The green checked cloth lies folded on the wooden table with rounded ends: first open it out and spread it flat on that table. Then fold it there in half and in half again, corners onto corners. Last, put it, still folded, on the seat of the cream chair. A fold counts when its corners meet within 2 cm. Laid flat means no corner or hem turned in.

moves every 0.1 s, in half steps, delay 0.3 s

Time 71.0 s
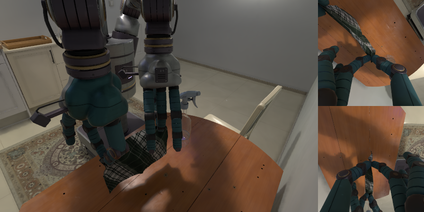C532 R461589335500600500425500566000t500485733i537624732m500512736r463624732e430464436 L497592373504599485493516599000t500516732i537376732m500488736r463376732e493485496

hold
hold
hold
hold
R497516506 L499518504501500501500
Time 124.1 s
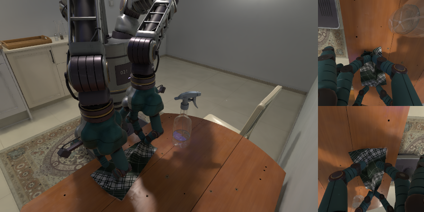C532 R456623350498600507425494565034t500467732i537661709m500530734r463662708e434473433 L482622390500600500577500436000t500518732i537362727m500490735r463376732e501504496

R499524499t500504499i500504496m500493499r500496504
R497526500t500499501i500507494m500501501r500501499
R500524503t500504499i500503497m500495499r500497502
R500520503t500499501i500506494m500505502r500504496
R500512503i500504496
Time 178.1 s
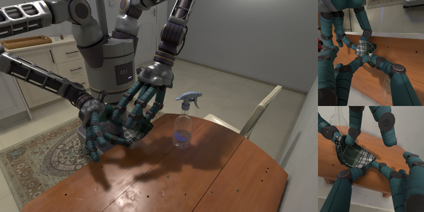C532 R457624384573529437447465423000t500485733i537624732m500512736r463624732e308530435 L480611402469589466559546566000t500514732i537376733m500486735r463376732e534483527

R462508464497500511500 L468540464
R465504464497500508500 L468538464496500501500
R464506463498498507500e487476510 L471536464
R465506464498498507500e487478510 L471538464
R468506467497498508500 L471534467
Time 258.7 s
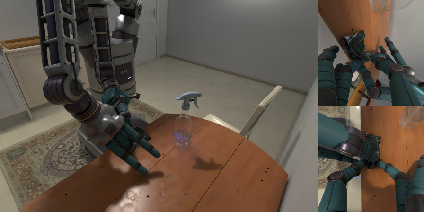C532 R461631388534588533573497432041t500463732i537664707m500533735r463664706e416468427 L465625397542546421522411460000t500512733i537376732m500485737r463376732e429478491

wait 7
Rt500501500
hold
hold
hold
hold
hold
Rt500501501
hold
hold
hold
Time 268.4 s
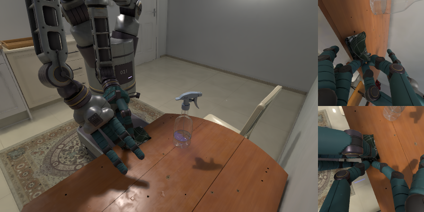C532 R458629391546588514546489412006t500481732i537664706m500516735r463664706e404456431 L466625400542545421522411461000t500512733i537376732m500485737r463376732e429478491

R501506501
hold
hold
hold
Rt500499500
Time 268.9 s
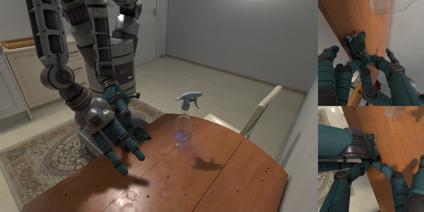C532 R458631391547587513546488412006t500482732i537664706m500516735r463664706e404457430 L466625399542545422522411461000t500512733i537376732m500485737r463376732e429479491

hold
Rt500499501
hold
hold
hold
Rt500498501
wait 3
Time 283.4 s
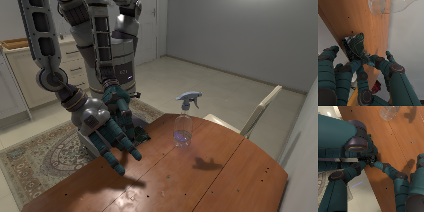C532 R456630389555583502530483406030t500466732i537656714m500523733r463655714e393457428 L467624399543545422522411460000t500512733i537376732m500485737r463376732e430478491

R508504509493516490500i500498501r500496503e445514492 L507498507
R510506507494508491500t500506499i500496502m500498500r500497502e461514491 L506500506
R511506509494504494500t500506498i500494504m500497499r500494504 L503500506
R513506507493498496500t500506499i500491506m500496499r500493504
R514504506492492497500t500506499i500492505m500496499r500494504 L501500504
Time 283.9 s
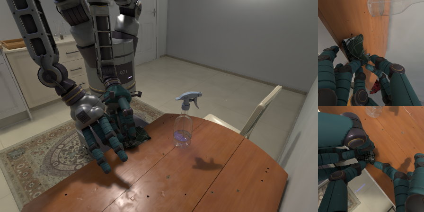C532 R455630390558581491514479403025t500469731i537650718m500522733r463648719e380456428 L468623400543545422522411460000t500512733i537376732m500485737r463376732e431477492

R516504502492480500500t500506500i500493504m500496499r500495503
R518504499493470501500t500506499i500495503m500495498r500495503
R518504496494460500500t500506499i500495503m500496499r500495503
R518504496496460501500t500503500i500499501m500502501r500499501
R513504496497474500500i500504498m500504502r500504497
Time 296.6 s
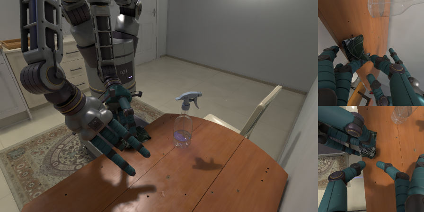C532 R454621382537588529568496427038t500466732i537662709m500532735r463664707e411461429 L469623400543545422522411460000t500512733i537376732m500485737r463376732e431476492

hold
hold
hold
hold
hold
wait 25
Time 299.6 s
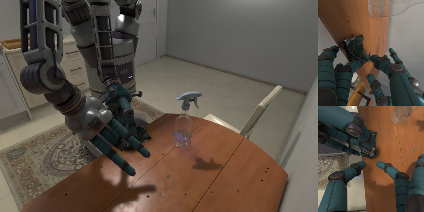C532 R454621382537588529568496427038t500466732i537662709m500532735r463664707e411461429 L469623400543545422522411460000t500512733i537376732m500485737r463376732e431476492

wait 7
R503500497499500499500t500501500i500502498m500498500 L491500503
R507500490496498496500t500506500m500492500 L484502501
R510498485493496493500t500511501m500488500 L477504503499500499500t500491496
R513498482493496493500t500511501m500487500 L475504502
R514498483492496491500t500511500m500494500 L472506502499500499500
R514498486492496491500t500506500m500495500 L473504501496500499500
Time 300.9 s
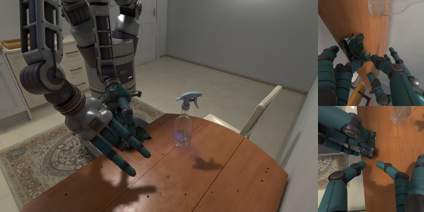C532 R456621380538588528569493428026t500471732i537661710m500525735r463664707e410462429 L466624400543545422522411460000t500512733i537376732m500485737r463376732e429477492

R510500487492496491500t500502499m500496499r500500501e480506491 L475508502e489514497
R510500490492494491500t500505498i500501499m500490497r500495505 L473508504496500499500e499514496
R510500493492492491500t500502500i500505495m500499500r500501500 L475510502e496516496
R510500496493492490500i500505495r500501499 L477512503496500499500e490518496
R509500497494492491500 L477510503e497518494
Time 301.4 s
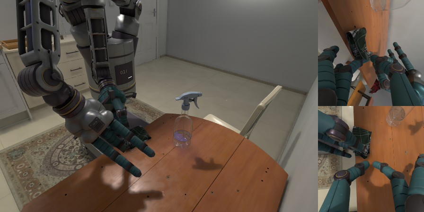C532 R459621375543587524571484431007t500480732i537660710m500516734r463664707e407463427 L460625400543543421521410462000t500512733i537376732m500485737r463376732e426480491

R506502497494494494500i500506494 L482510504e507514493
Rr500504497 L490506504499500499500e511508494
L497502503e506504497
R500500503500500500500
Rr500502498
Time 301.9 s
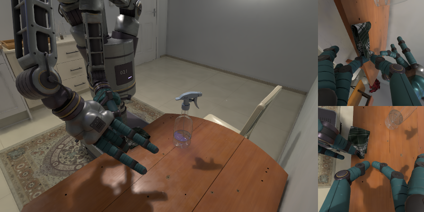C532 R461621374547585523574476437005t500482732i537660710m500515735r463661710e404464426 L455627400544541420520409464000t500512733i537376732m500485737r463376732e425484490

Rr500501499
hold
Rr500502498
hold
hold
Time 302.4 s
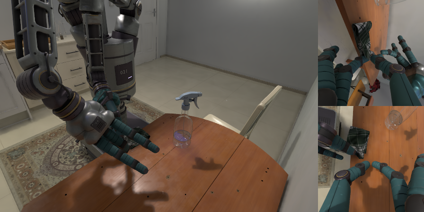C532 R461621374547585523574476438005t500482732i537660710m500515735r463663708e404464426 L455627400544541420520409464000t500512733i537376732m500485737r463376732e425484490

hold
Rr500503497
hold
hold
Rr500504496
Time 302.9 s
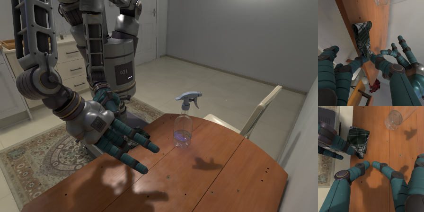C532 R461621374547585523574476437005t500482732i537660710m500515735r463662709e404464426 L455627400544541420520409464000t500512733i537376732m500485737r463376732e425484490

hold
hold
hold
hold
hold
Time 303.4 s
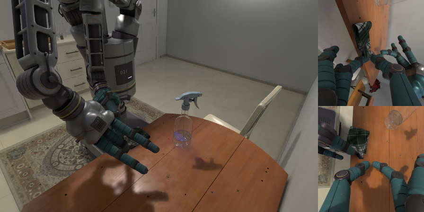C532 R461621374547585523574476437005t500482732i537660710m500515735r463661710e404464426 L455627400544541420520409464000t500512733i537376732m500485737r463376732e425484490

hold
hold
hold
hold
hold
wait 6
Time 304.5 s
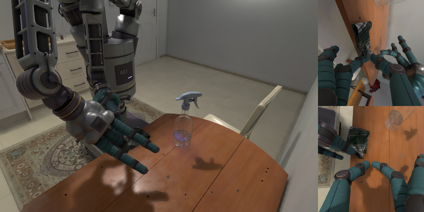C532 R461621374547585523574476437005t500482732i537660710m500515735r463661710e404464426 L455627400544541420520409464000t500512733i537376732m500485737r463376732e425484490

hold
hold
hold
hold
hold
hold
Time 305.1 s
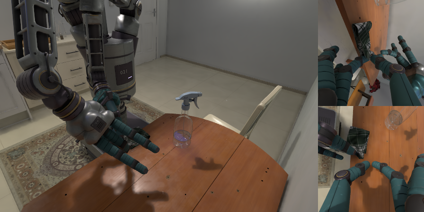C532 R461621374547585523574476437005t500482732i537660710m500515735r463661710e404464426 L455627400544541420520409464000t500512733i537376732m500485737r463376732e425484490

hold
hold
hold
hold
hold
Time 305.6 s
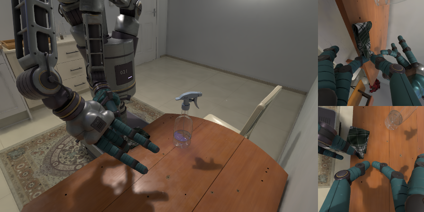C532 R461621374547585523574476437005t500482732i537660710m500515735r463661710e404464426 L455627400544541420520409464000t500512733i537376732m500485737r463376732e425484490

hold
hold
hold
hold
hold
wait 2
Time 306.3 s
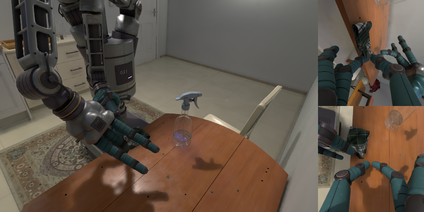C532 R461621374547585523574476437005t500482732i537660710m500515735r463661710e404464426 L455627400544541420520409464000t500512733i537376732m500485737r463376732e425484490

hold
hold
hold
hold
hold
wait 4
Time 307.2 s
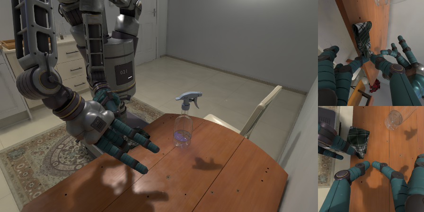C532 R461621374547585523574476437005t500482732i537660710m500515735r463661710e404464426 L455627400544541420520409464000t500512733i537376732m500485737r463376732e425484490

hold
hold
hold
hold
hold
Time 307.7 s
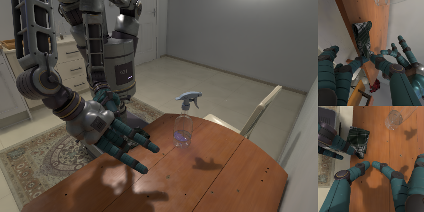C532 R461621374547585523574476437005t500482732i537660710m500515735r463661710e404464426 L455627400544541420520409464000t500512733i537376732m500485737r463376732e425484490

hold
hold
hold
hold
hold
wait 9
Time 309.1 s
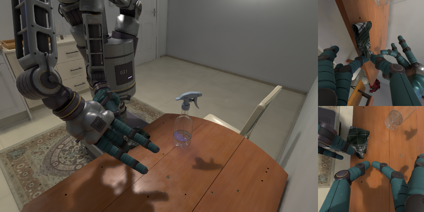C532 R461621374547585523574476437005t500482732i537660710m500515735r463661710e404464426 L455627400544541420520409464000t500512733i537376732m500485737r463376732e425484490

hold
hold
hold
hold
hold
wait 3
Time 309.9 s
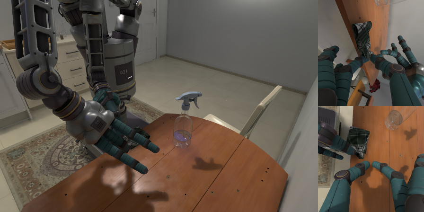C532 R461621374547585523574476437005t500482732i537660710m500515735r463661710e404464426 L455627400544541420520409464000t500512733i537376732m500485737r463376732e425484490

hold
hold
hold
hold
hold
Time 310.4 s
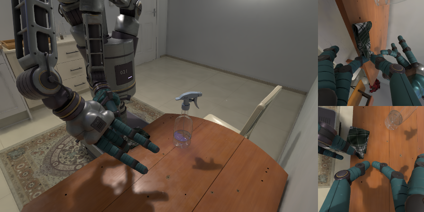C532 R461621374547585523574476437005t500482732i537660710m500515735r463661710e404464426 L455627400544541420520409464000t500512733i537376732m500485737r463376732e425484490

hold
hold
hold
hold
hold
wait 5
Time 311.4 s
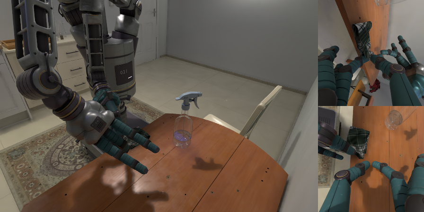C532 R461621374547585523574476437005t500482732i537660710m500515735r463661710e404464426 L455627400544541420520409464000t500512733i537376732m500485737r463376732e425484490

hold
hold
hold
hold
hold
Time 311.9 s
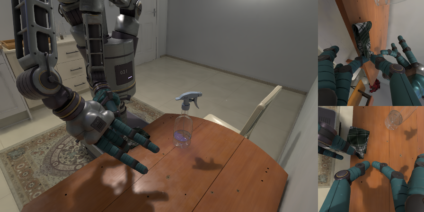C532 R461621374547585523574476437005t500482732i537660710m500515735r463661710e404464426 L455627400544541420520409464000t500512733i537376732m500485737r463376732e425484490

hold
hold
hold
hold
hold
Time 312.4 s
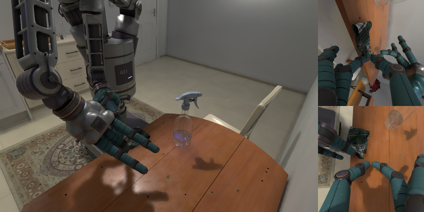C532 R461621374547585523574476437005t500482732i537660710m500515735r463661710e404464426 L455627400544541420520409464000t500512733i537376732m500485737r463376732e425484490

hold
hold
hold
hold
hold
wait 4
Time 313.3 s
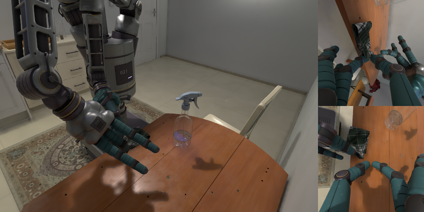C532 R461621374547585523574476437005t500482732i537660710m500515735r463661710e404464426 L455627400544541420520409464000t500512733i537376732m500485737r463376732e425484490

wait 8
L504488507493494513500
L510476510485486528500
L514464514478480541500
L517460517475478544500t500490496m500517493
L520460520474476545500t500489495m500519492
L521460521474476545500t500487495m500521491
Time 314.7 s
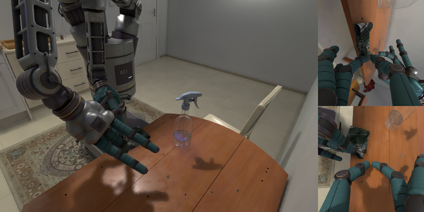C532 R461621374547585523574476437005t500482732i537660710m500515735r463661710e404464426 L456622402544541420541412477000t500512733i537376732m500485737r463376732e432480490

L521466524474476545500t500486494m500523490
L525468526475478544500t500485493m500525489
L528470529477478542500
L528472531477478542500
L528474531474478542500
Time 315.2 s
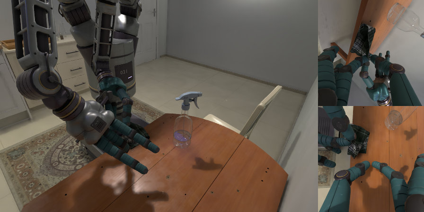C532 R461621374547585523574476438005t500482732i537660710m500515735r463661710e404464426 L461614407544541420572430503000t500512733i537376732m500485736r463376732e451473492

L529480533474478542500
L532484536474476545500
L531488537474476545500
L529490533475478541500
L524494527481482532500
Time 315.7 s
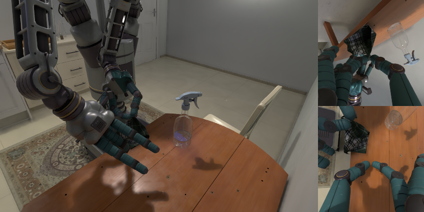C532 R461621374547585523574476438005t500482732i537660710m500515735r463661710e404464426 L469607415544541420589470534000t500512733i537376732m500485736r463376732e471470495

L514498517488490520500
L506500509
hold
R499500501 Lt500487495m500522491r500500501
Lt500491496i500501500m500516493r500501501
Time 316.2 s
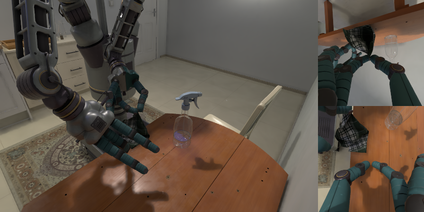C532 R461621374547585523574476437005t500482732i537660710m500515735r463661710e404464426 L473606420544541420589493545000t500512733i537376732m500485736r463376732e483472498

Lt500492497m500515494
Lr500501500
Li500499500
Lr500499500
hold
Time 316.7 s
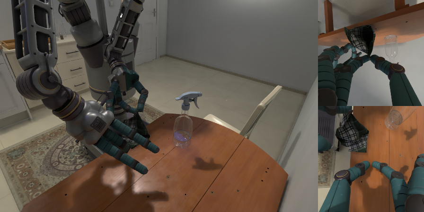C532 R461621374547585523574476437005t500482732i537660710m500515735r463661710e404464426 L473606420544541420589492545000t500512733i537377733m500485737r463377733e483472498

hold
hold
hold
hold
hold
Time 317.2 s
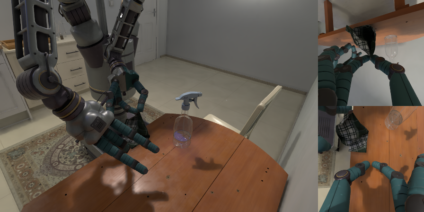C532 R461621374547585523574476437005t500482732i537660710m500515735r463661710e404464426 L473606420544541420589492545000t500512733i537376733m500485737r463376732e483472498

hold
hold
hold
hold
hold
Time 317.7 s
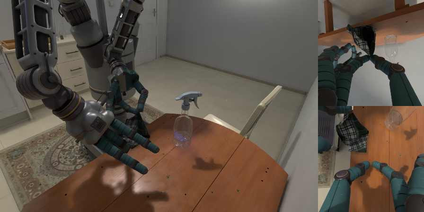C532 R461621374547585523574476437005t500482732i537660710m500515735r463661710e404464426 L473606420544541420589492545000t500512733i537376733m500485737r463376732e483472498

hold
hold
hold
hold
hold
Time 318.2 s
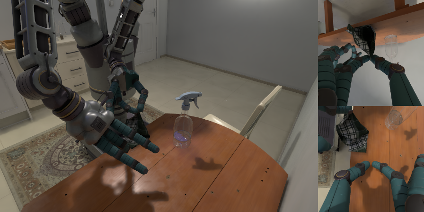C532 R461621374547585523574476437005t500482732i537660710m500515735r463661710e404464426 L473606420544541420589492545000t500512733i537376733m500485737r463376732e483472498

hold
hold
hold
hold
hold
hold
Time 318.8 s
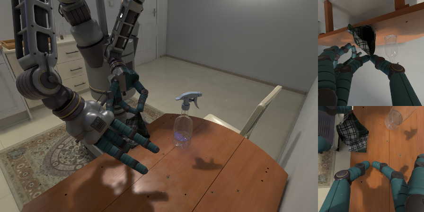C532 R461621374547585523574476437005t500482732i537660710m500515735r463661710e404464426 L473606420544541420589492545000t500512733i537376733m500485737r463376732e483472498

hold
hold
hold
hold
hold
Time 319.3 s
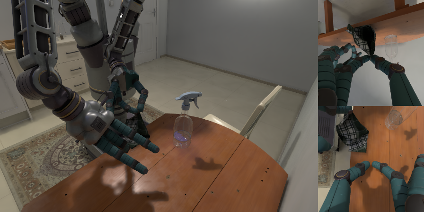C532 R461621374547585523574476437005t500482732i537660710m500515735r463661710e404464426 L473606420544541420589492545000t500512733i537376733m500485737r463376732e483472498

hold
hold
hold
hold
hold
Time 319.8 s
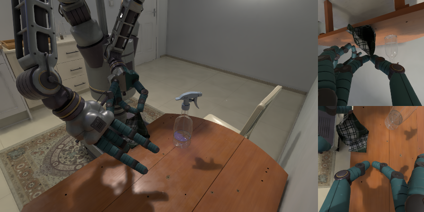C532 R461621374547585523574476437005t500482732i537660710m500515735r463661710e404464426 L473606420544541420589492545000t500512733i537376733m500485737r463376732e483472498

hold
hold
hold
hold
hold
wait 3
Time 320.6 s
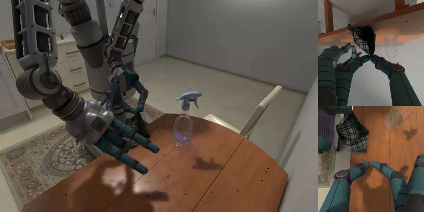C532 R461621374547585523574476437005t500482732i537660710m500515735r463661710e404464426 L473606420544541420589492545000t500512733i537376733m500485737r463376732e483472498

hold
hold
hold
hold
hold
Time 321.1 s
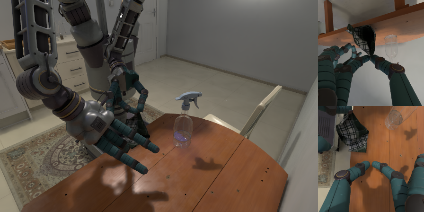C532 R461621374547585523574476437005t500482732i537660710m500515735r463661710e404464426 L473606420544541420589492545000t500512733i537376733m500485737r463376732e483472498

hold
hold
hold
hold
hold
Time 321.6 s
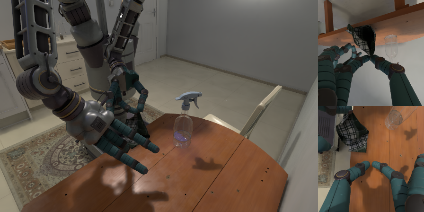C532 R461621374547585523574476437005t500482732i537660710m500515735r463661710e404464426 L473606420544541420589492545000t500512733i537376733m500485737r463376732e483472498

hold
hold
hold
hold
hold
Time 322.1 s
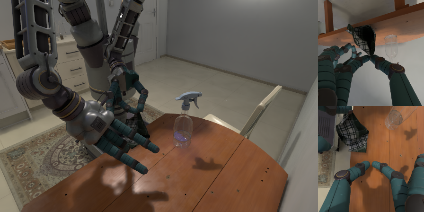C532 R461621374547585523574476437005t500482732i537660710m500515735r463661710e404464426 L473606420544541420589492545000t500512733i537376733m500485737r463376732e483472498

hold
hold
hold
hold
hold
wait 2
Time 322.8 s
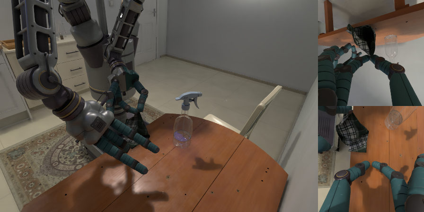C532 R461621374547585523574476437005t500482732i537660710m500515735r463661710e404464426 L473606420544541420589492545000t500512733i537376733m500485737r463376732e483472498

hold
hold
hold
hold
hold
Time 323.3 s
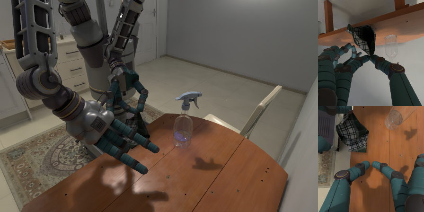C532 R461621374547585523574476437005t500482732i537660710m500515735r463661710e404464426 L473606420544541420589492545000t500512733i537376733m500485737r463376732e483472498

hold
hold
hold
hold
hold
